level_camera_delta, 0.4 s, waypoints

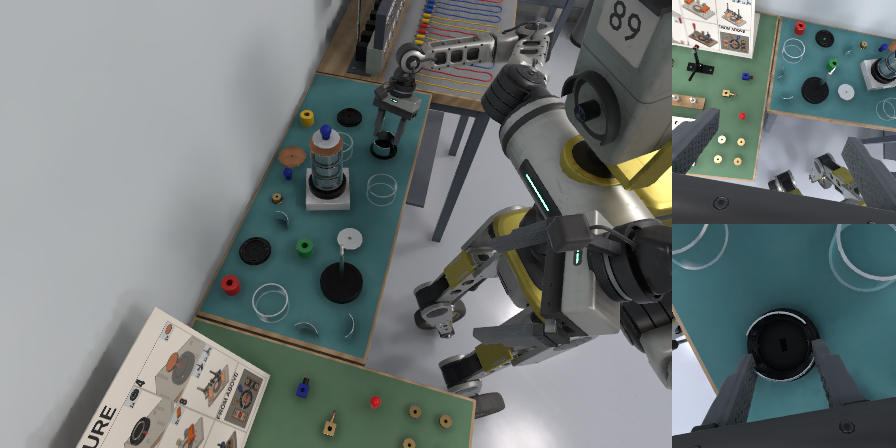R 135 823 818, -20 93 -32, -84 0 54, 50. L 181 442 199, -56 80 21, 35 0 94, 110. Base. Camera 867, 0 84 54, 100 1 0

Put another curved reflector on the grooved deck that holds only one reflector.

R503505502500501500490 L500500500500500500500 B500500500
